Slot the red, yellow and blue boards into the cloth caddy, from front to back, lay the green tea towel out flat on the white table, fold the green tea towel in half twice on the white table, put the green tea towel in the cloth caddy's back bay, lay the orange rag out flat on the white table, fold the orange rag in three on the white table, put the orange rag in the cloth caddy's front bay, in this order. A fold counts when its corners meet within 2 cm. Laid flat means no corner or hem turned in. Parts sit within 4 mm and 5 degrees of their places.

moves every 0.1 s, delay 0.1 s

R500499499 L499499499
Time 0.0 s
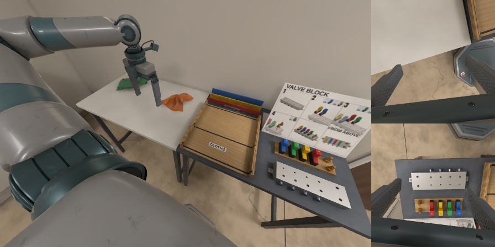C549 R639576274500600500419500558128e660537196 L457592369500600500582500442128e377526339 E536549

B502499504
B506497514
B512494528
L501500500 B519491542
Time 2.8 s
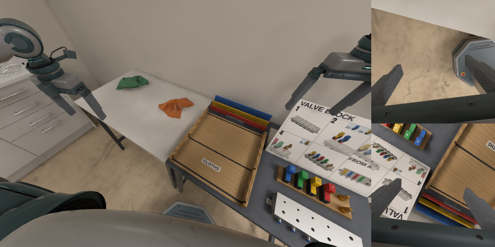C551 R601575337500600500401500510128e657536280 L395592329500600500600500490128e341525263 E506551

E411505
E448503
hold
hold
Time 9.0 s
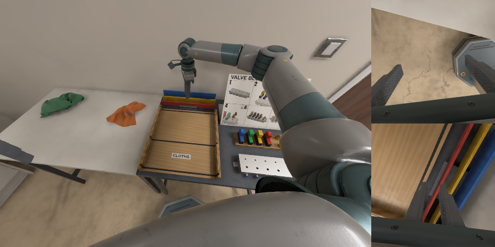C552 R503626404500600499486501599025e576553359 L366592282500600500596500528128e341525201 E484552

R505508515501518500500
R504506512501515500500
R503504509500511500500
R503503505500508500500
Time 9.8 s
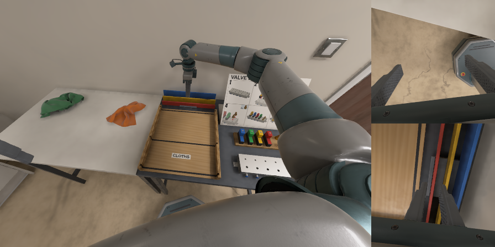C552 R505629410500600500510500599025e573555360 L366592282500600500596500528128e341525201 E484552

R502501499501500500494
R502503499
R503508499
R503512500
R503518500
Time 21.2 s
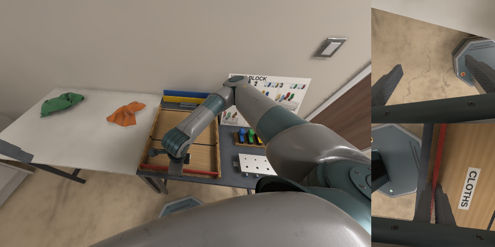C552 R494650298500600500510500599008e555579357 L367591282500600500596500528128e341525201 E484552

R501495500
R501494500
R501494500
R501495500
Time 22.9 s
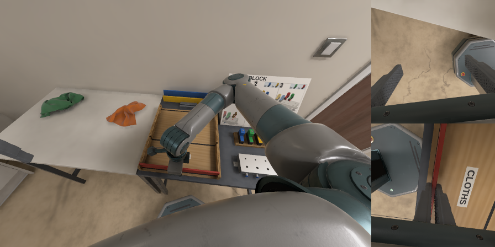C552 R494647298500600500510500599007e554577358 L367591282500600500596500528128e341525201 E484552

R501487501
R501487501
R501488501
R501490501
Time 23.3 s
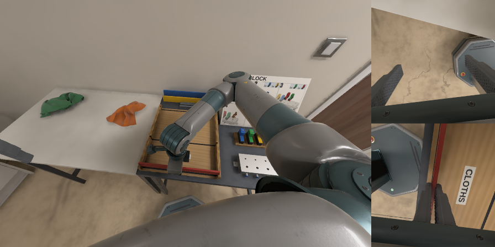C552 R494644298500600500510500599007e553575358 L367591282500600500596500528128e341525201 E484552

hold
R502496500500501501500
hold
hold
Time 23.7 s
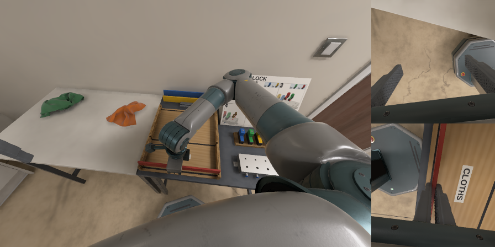C552 R494642298500600501511499599007e553573358 L367591282500600500596500528128e341525201 E484552

hold
R501499499
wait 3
R502500499
R502502499
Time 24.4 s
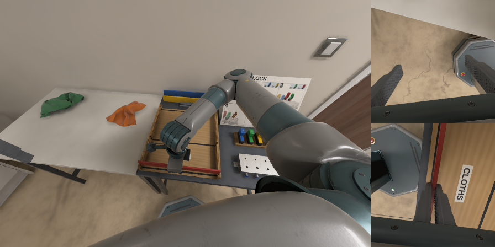C552 R494642298500600500511500599007e554573359 L367591282500600500596500528128e341525201 E484552

R502503499
R501505498
R501505498
R501506499
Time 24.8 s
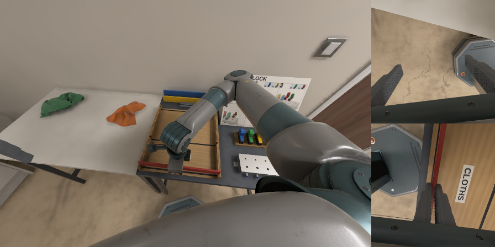C552 R494643298499600500511500599007e554574358 L367591282500600500596500528128e341525201 E484552

R501506499
R500504500
R500503500
hold
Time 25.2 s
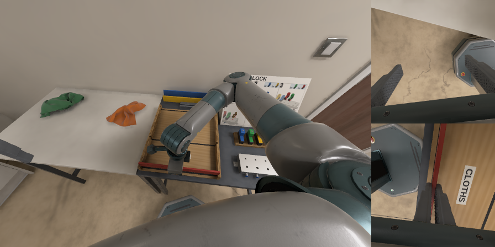C552 R494645298499600500511500599007e554575358 L367591282500600500596500528128e341525201 E484552

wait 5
R501500500
R502501500
R502503500
R502505500
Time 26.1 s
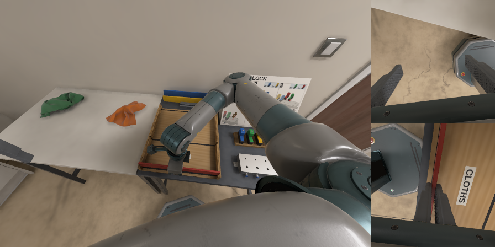C552 R494645298499600500511500599007e554576358 L367591282500600500596500528128e341525201 E484552

R501506500
R501507500e499502499
R501508500
R501508500
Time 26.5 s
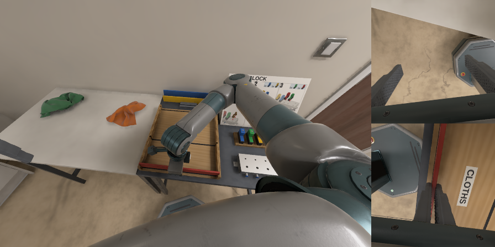C552 R494647298499600500511500599007e555577358 L367591282500600500596500528128e341525201 E484552

R501509500
R501509500
R502509500
R502508500
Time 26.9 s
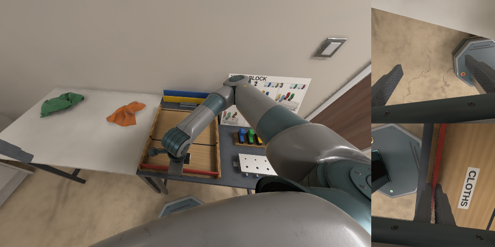C552 R494650298499600500511500599007e555579357 L367591282500600500596500528128e341525201 E484552

R502507500500500499500
R502509500
R502511501
hold
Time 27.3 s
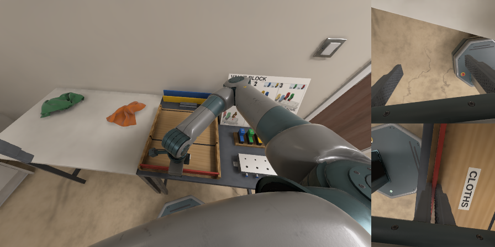C552 R494651298500600500511500599007e555580357 L366591282500600500596500528128e341525202 E484552

R501511501
hold
hold
hold
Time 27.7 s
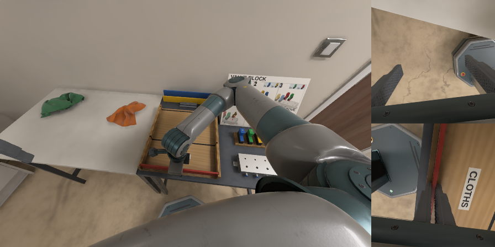C552 R494651299500600500510500599007e555580358 L366591283500600500596500528128e341525202 E484552

R501510501
R501509501
R501507501
R501505501
R501503500
R501501500
R501500500
hold
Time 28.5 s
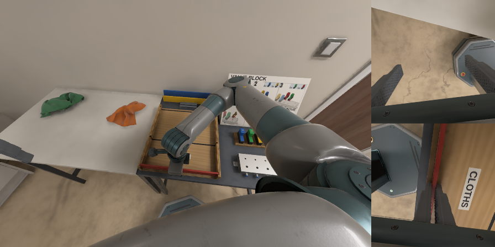C552 R494651298500600500510500599007e555580357 L366591283500600500596500528128e341524202 E484552

R501499500
hold
hold
R501499500501500500509
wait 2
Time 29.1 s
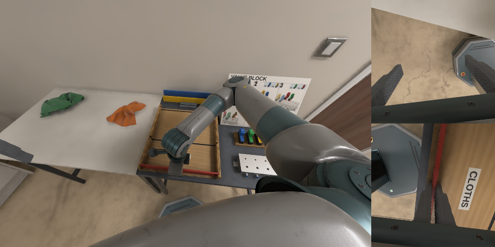C552 R494651298500600500510500599007e555580357 L366591282500600500596500528128e341525201 E484552

R501499500500500500509
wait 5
R501498501
R501496501
R501495501
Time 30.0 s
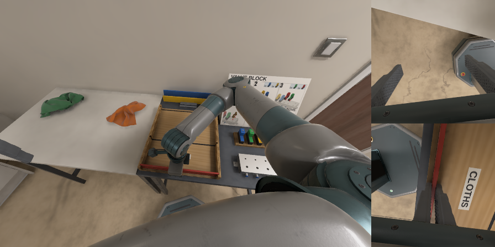C552 R494651298500600500510500599008e555580357 L367591282500600500596500528128e341525201 E484552

R501494501
R501494500
R501495500
R500496500
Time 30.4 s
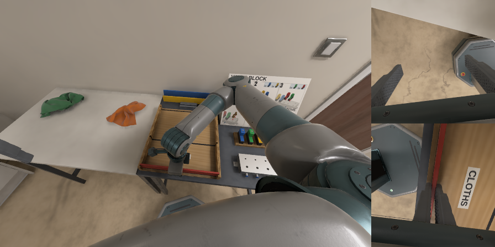C552 R494649298500600500510500599008e555579357 L367591282500600500596500528128e341525201 E484552

hold
hold
hold
R501498500501500500490
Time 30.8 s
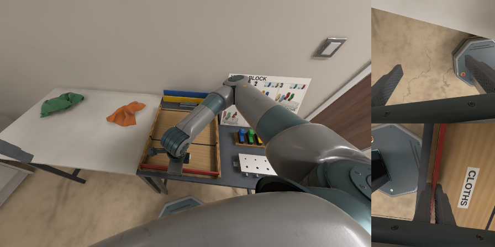C552 R494649298500600500511500599008e554578357 L367591282500600500596500528128e341525201 E484552

hold
hold
R501499499
R501500499
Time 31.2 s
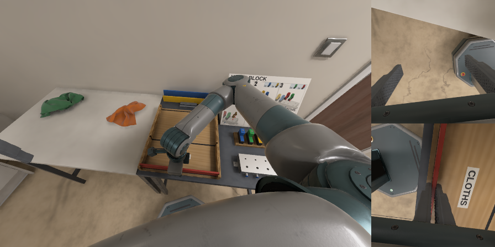C552 R494649298500600500511500599007e554578357 L367591282500600500596500528128e341525201 E484552

R501502499
R501505499
R501506499
R501506499
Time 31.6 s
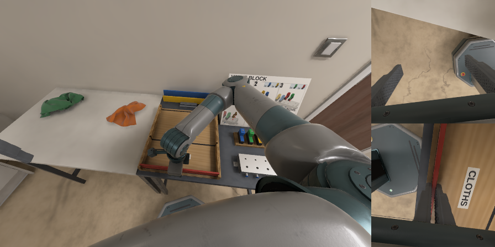C552 R494650298501600501510499599007e554579357 L367591282500600500596500528128e341525201 E484552

R501505500
R501503499
R501503499
hold
hold
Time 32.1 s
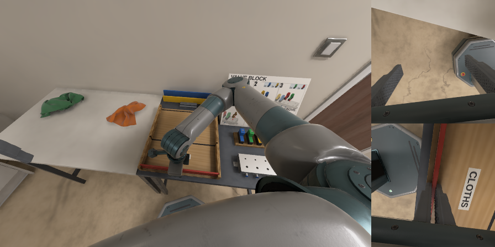C552 R494651298500600501510499599007e554580357 L366591282500600500596500528128e341525201 E484552

R501502499499500500514
R501501498499500500509
R501499499
R501496499
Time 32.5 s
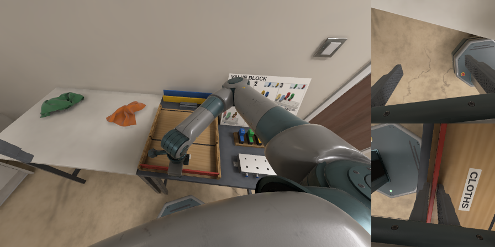C552 R494651298500600500511500599016e554580357 L366591282500600500596500528128e341525201 E484552

hold
hold
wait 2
R501496500
R502492500
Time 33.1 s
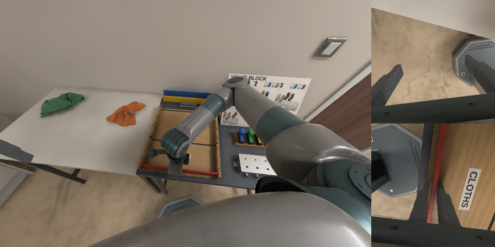C552 R494651298500600500510500599016e554580357 L367591282500600500596500528128e341525201 E484552

R501484499e497486504
R501477500
R501467504
R503462511
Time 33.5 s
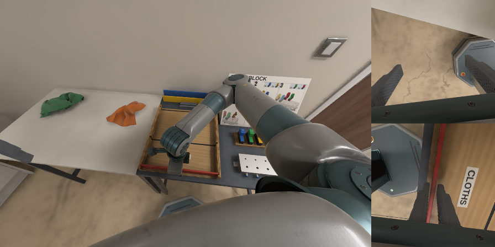C552 R494647298500600500510500599016e554577358 L366591282500600500596500528128e341525201 E484552

R505466527
R507475544
R508484557e548473502
R508490563
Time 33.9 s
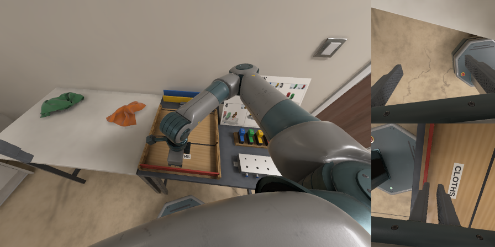C552 R495636305500600500510500599016e559567360 L367591282500600500596500528128e342525201 E484552

R508494565
R507496565
R507496566
R508496567
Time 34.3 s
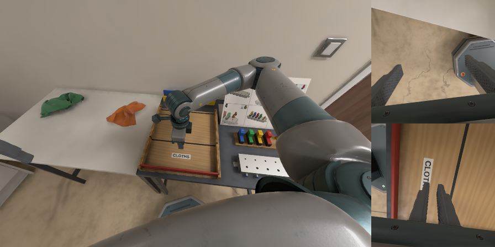C552 R497634325500600499510501599016e574561359 L366592282500600500596500528128e341525201 E484552

R509496567e524489496
R509496567
R510497565
R511498564
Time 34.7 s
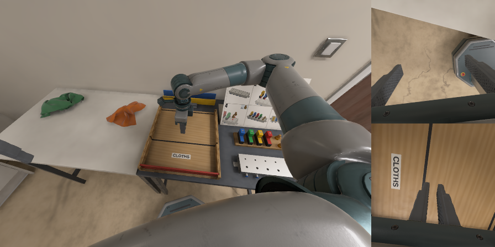C552 R498634346500600499510501599016e582558358 L366592282500600500596500528128e341525201 E484552

R512498564
R512497564
R511497563
R509498563
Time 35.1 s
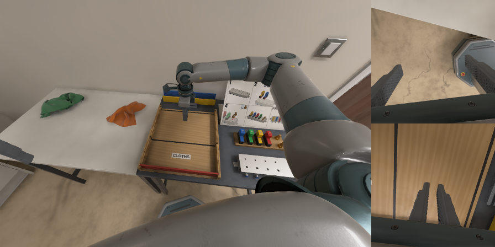C552 R501633367500600499510501599016e585557357 L366592282500600500596500528128e341525201 E484552

R508498563
R508497564
R508497565
R508497564
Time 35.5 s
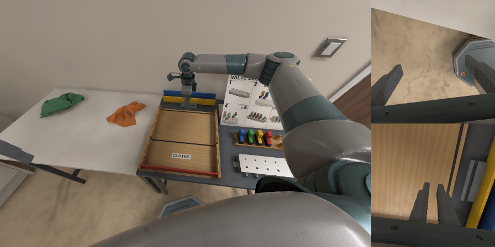C552 R504633387500600499510501599016e583557358 L366592282500600500596500528128e341525201 E484552

R509497561
R509496555
R508496548
R506496539
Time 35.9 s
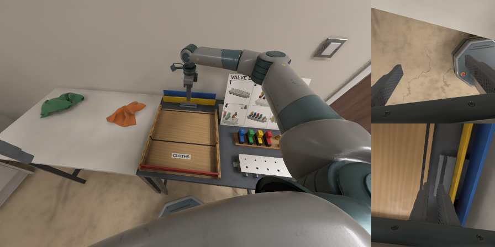C552 R506632407500600499510501599016e576557359 L366592282500600500596500528128e341525201 E484552

R504497528
R502498519
hold
hold
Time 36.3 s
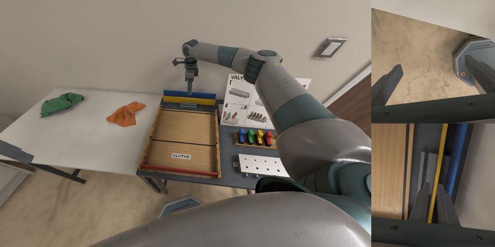C552 R508631418500600499510501599016e570557360 L366592282500600500596500528128e341525200 E484552

R501499501
hold
hold
R500501500
R500503500
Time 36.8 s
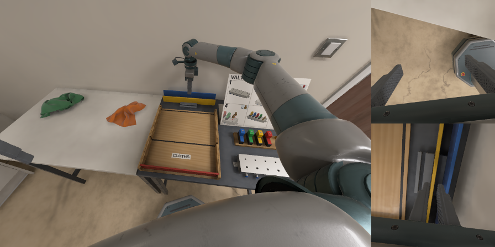C552 R507631419500600500510500599016e569557360 L366592282500600500596500528128e341525201 E484552

R499507500
R499510500
R499515500
R499519500
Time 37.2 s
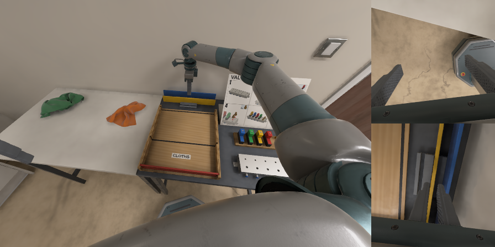C552 R507634419500600500510500599016e568558360 L366592282500600500596500528128e341525201 E484552

R500523500501500501500
R501525500
R501524500
R501522500
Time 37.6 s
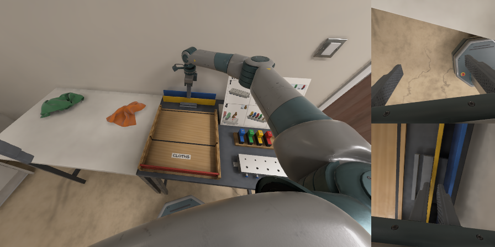C552 R506641420500600500510500599016e567561360 L366592282500600500596500528128e341525200 E484552

R501520499
R501516499
R501511499
hold
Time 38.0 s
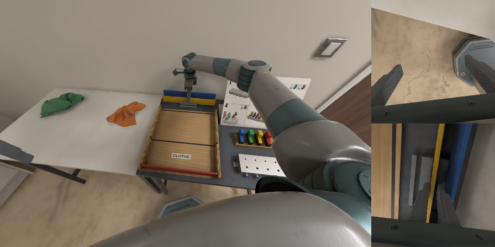C552 R506647420500600501510500599016e566565359 L366592282500600500596500528128e341525200 E484552

R501503499
hold
hold
hold
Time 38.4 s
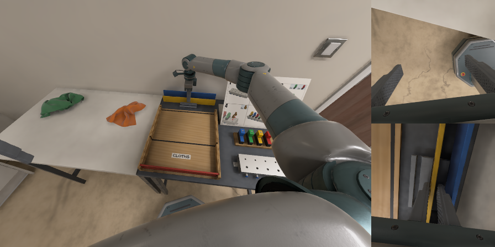C552 R506649420500600501510499599016e566566359 L366592282500600500596500528128e341525201 E484552

R501499499500500500484
hold
hold
hold
hold
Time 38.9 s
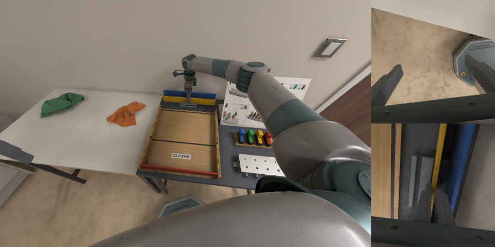C552 R506649420500600500510500599007e566566359 L366592282500600500596500528128e341525201 E484552

hold
R501496500
R501492500
R502485499
R502478499
R501469498
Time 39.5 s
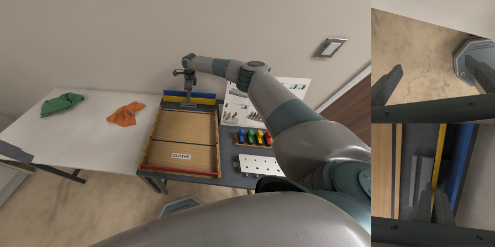C552 R506647420500600500510500599007e566565359 L366592282500600500596500528128e341525200 E484552

R500463495
R498462483e510478502
R497467470499500500500
R495477457
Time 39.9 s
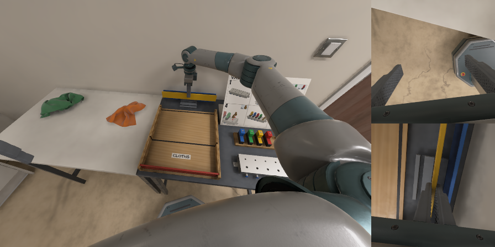C552 R506637418500600501510499599007e569560360 L366592282500600500596500528128e341525200 E484552

R494487447
R494495441
R494499438
R494500437
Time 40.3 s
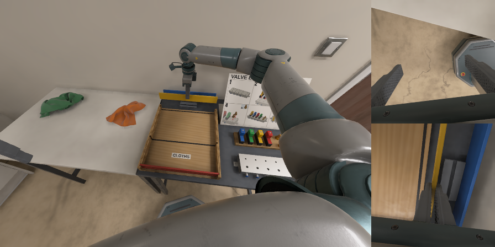C552 R504631404500600501511499599007e577555359 L366591282500600500596500528128e341525200 E484552

R495500438
R495499438
R496498438
R496498437
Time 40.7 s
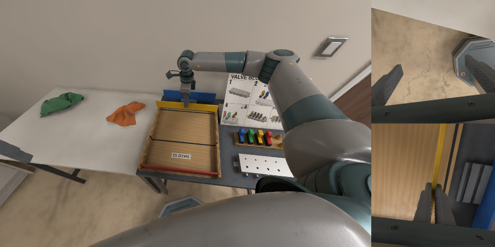C552 R502631385500600501511499599007e583555358 L366591282500600500596500528128e341525201 E484552

R495498437e503500499
R494498437
R493497438
R494499439
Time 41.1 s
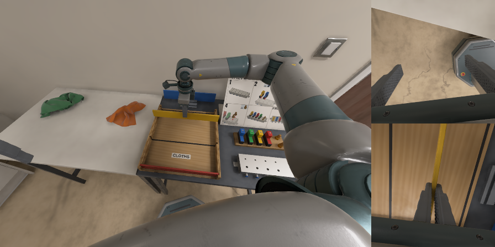C552 R500631365500600501511499599007e585556357 L366592282500600500596500528128e341525201 E484552

R495500441
R496503446e488504503
R496506452
R497512465
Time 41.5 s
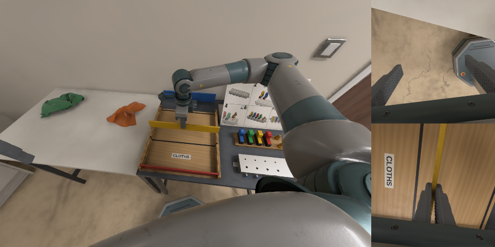C552 R498632347500600501511499599007e582557358 L366592282500600500596500528128e341525201 E484552

R497516477
R499516488
R500512495
R502507498
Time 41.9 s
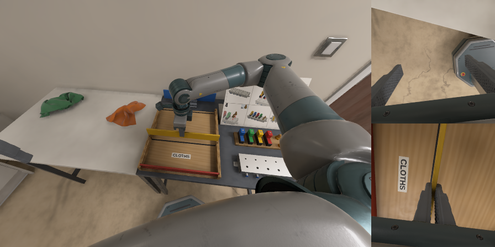C552 R497635338500600500510500599007e579559359 L366591282500600500596500528128e341525201 E484552

hold
R501501499
hold
hold
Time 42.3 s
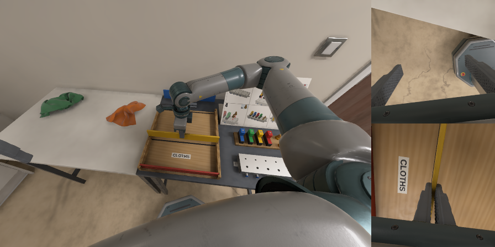C552 R497637338500600500511500599007e579561358 L366591282500600500596500528128e341525201 E484552

hold
R502499499
R503500499
R503501499
R503502500
R503503500
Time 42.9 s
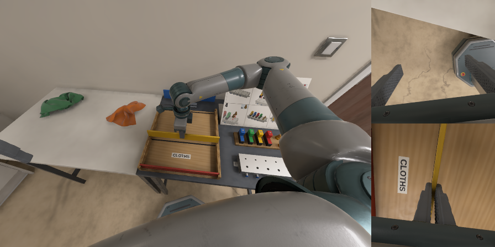C552 R497637337500600500511500599007e579561358 L366591282500600500596500528128e341525201 E484552

R503504500
R502505500
R501505499
R500505499
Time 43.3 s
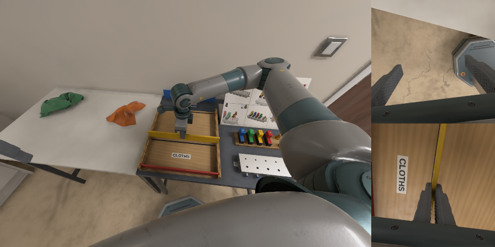C552 R498639338500600500511500599007e580562358 L366591282500600500596500528128e341525201 E484552

R501505499
hold
hold
R501500499
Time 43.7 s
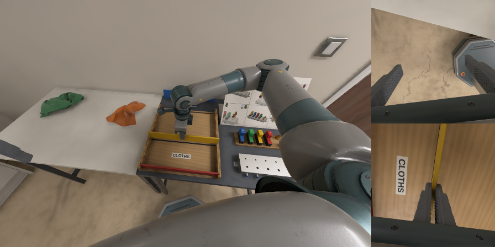C552 R498641338500600500511500599007e580563358 L366591282500600500596500528128e341525201 E484552

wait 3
R502500500
R502501500
R502503500
R501505499
